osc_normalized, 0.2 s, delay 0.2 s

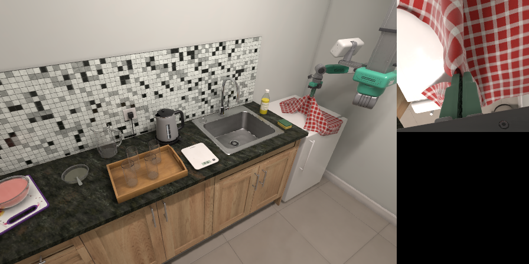R 414 -97 1056, 0 1 -100, -2 -100 -1, 2. Base. Camera -566 1566 1837, 72 -41 -57, -50 -87 -1

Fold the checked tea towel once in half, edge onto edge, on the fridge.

[-0.006, -0.205, -0.160, 0.000, 0.000, 0.000, 0.97, 0.000, 0.000, 0.000]
